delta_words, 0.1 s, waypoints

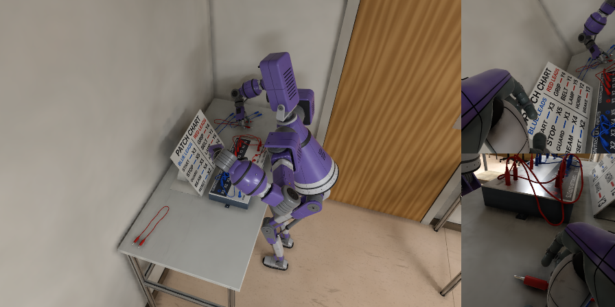R 105 1452 1737, 45 88 -15, -31 0 -95, 35, tips 16 11 116, 15 79 112, 7 43 74, -10 40 66. L -58 1047 1013, -8 96 25, 30 26 -92, 10, tips 17 -29 106, 18 -65 107, 6 -43 74, -10 -40 66. Base. Camera 1466, 0 70 71, 100 1 0

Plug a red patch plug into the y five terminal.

R left 1 down 8 near 4 tipaway 0 close 18t501513490i502488496m500500498r500500500 L away 1 tipaway 0 open 1t499500500i500500500m500500499r500499500 B501500500
